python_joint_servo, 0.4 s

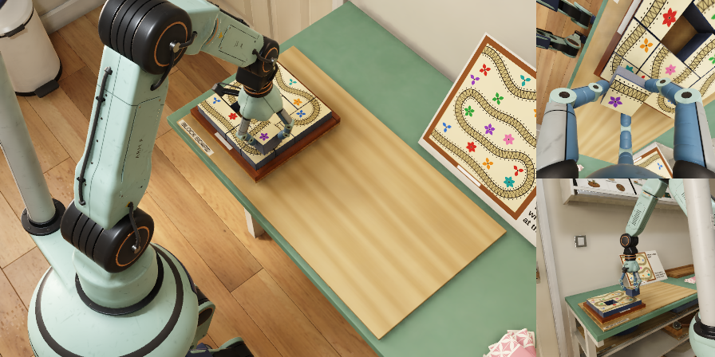R joints -14 16 121 -4 35 13, 376 100 121, 0 0 -100, 100 8 0, 58, tips 0 -35 146, 33 20 146, -33 19 146. Torso joints 265. Base. Camera -105 -651 1345, 28 45 -85, 78 -62 -7
arm.servo_j([-0.250, 0.283, 2.113, -0.067, 0.602, 0.223])
arm.gripper.move(0.058)
arm.move_thumb(0.000, -0.035, 0.146)
arm.move_index(0.033, 0.020, 0.146)
arm.move_middle(-0.033, 0.019, 0.146)
torso.move(0.265)
base.move(0.000, 0.000, 0.000)

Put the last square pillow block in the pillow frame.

arm.servo_j([-0.299, 0.310, 2.067, -0.066, 0.619, -0.041])
arm.gripper.move(0.044)
arm.move_thumb(0.000, -0.027, 0.144)
arm.move_index(0.014, 0.014, 0.141)
arm.move_middle(-0.014, 0.013, 0.140)
